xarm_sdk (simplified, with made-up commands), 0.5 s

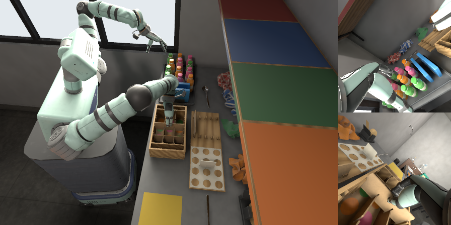R 497 -39 877, -3 -18 -98, -14 -97 18, 0, tips 13 35 104, 18 45 105, 5 45 105. L 446 341 1052, 0 0 -100, -100 0 0, 81, tips 13 10 103, 18 -89 104, 3 -90 105. Base. Camera 455 -589 1645, 5 63 -77, 100 -6 1
right.set_servo_cartesian([497.5, -38.6, 876.9, 169.7, 0.5, -8.0])
right.set_gripper_position(0)
right.move_thumb(13.4, 35.3, 103.8)
right.move_index(18.5, 44.6, 105.0)
right.move_middle(4.6, 45.1, 104.9)
left.set_servo_cartesian([445.8, 341.3, 1051.5, 179.9, -0.1, -89.9])
left.set_gripper_position(850)
left.move_thumb(12.7, 10.3, 103.3)
left.move_index(17.8, -89.0, 104.3)
left.move_middle(3.5, -89.5, 105.2)
base.move(0.0, 0.0, 0.0)

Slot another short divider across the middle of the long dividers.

right.set_servo_cartesian([497.4, -37.6, 863.8, 169.7, 0.5, -8.0])
right.set_gripper_position(1)
right.move_thumb(18.1, 62.4, 88.7)
right.move_index(15.7, 25.6, 95.1)
right.move_middle(4.5, 33.3, 98.1)
left.set_servo_cartesian([445.5, 341.4, 1051.6, 179.9, -0.1, -89.9])
